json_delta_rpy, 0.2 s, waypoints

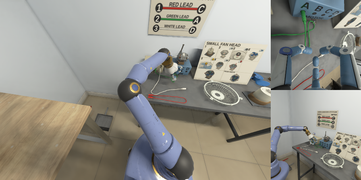R 603 -53 885, 29 -55 -78, -59 -75 30, 23, tips 0 -20 133, 17 10 132, -17 10 132. Base. Camera 16 164 1351, 64 11 -76, 17 -99 0

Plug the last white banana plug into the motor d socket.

{"arm": {"position": {"x": -18.6, "y": -27.6, "z": -3.3}, "rotation": {"roll": 0.3, "pitch": 0.6, "yaw": -14.5}, "thumb": {"thumb_x": 0.0, "thumb_y": -0.5, "thumb_z": 0.0}, "index": {"index_x": -0.2, "index_y": 0.0, "index_z": -0.3}, "middle": {"middle_x": -0.7, "middle_y": 0.7, "middle_z": 0.1}}}
